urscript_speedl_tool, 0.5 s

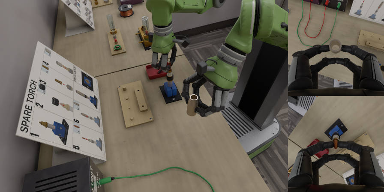R 19 495 567, 0 100 0, -45 0 -89, 5, tips 19 -11 130, 18 10 130, -18 6 130, -18 -4 130. L 88 445 329, -49 83 -27, -48 0 88, 20, tips 19 17 131, 18 -20 131, -18 -5 131, -18 5 131. Base. Camera 640, -9 75 65, 99 12 0

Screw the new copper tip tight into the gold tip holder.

speedl(in_tool([0.013, -0.027, -0.002, -0.01, 0.00, 1.75]), a=5) # right
rq_move(255) # right
set_thumb([0.000, 0.000, 0.000]) # right
set_index([0.000, 0.000, 0.000]) # right
set_middle([0.000, 0.000, 0.000]) # right
set_ring([0.000, 0.000, 0.000]) # right
speedl(in_tool([0.000, 0.000, 0.000, 0.00, 0.00, 0.00]), a=5) # left
rq_move(244) # left
set_thumb([0.000, 0.000, 0.000]) # left
set_index([0.002, 0.000, 0.000]) # left
set_middle([0.000, 0.000, 0.000]) # left
set_ring([0.000, 0.000, 0.000]) # left
set_base([0.000, 0.000, 0.000])
